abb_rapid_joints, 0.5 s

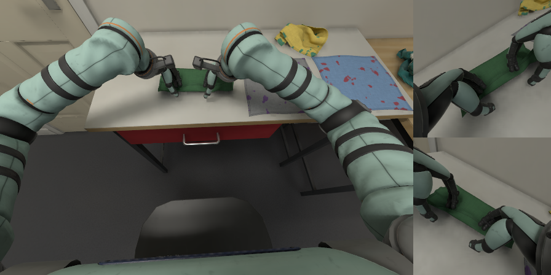R joints 67 37 -41 115 84 -115 122, 513 -28 879, -13 35 -93, 98 -9 -17, 34, tips 13 16 104, 18 63 105, 4 61 104. L joints 69 48 -44 113 87 -98 103, 523 63 879, -19 -33 -93, -98 8 17, 34, tips 12 -15 104, 18 -63 105, 4 -61 105. Torso joints 156. Base. Head -3 52. Camera 186 -4 1245, 41 -4 -91, -6 -100 1
T_ROB_R: MoveAbsJ [67.5,36.8,-41.0,114.6,84.1,-115.0,122.3], vmax, fine, tool0;
T_ROB_R: g_MoveTo 33.8;
T_ROB_R: Set_thumb [12.6,15.8,104.5];
T_ROB_R: Set_index [17.5,63.0,105.3];
T_ROB_R: Set_middle [4.0,61.3,104.4];
T_ROB_L: MoveAbsJ [68.9,47.8,-43.6,113.4,87.2,-97.7,102.9], vmax, fine, tool0;
T_ROB_L: g_MoveTo 34.4;
T_ROB_L: Set_thumb [12.2,-15.3,104.0];
T_ROB_L: Set_index [18.2,-63.5,105.2];
T_ROB_L: Set_middle [3.6,-61.0,104.7];
Set_torso [156.2];
Set_base [0.0,0.0,0.0];
Set_head [-3.3,51.7];

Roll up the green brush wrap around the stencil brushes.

T_ROB_R: MoveAbsJ [66.7,37.6,-42.7,119.4,84.1,-116.7,126.9], vmax, fine, tool0;
T_ROB_R: g_MoveTo 35.3;
T_ROB_R: Set_thumb [12.7,16.0,104.5];
T_ROB_R: Set_index [17.5,63.5,105.1];
T_ROB_R: Set_middle [3.1,64.5,106.0];
T_ROB_L: MoveAbsJ [67.2,49.6,-44.0,118.4,86.7,-98.0,105.6], vmax, fine, tool0;
T_ROB_L: g_MoveTo 36.2;
T_ROB_L: Set_thumb [12.4,-15.2,104.1];
T_ROB_L: Set_index [18.1,-63.6,105.2];
T_ROB_L: Set_middle [3.6,-64.0,105.6];
Set_base [-0.1,0.0,0.0];
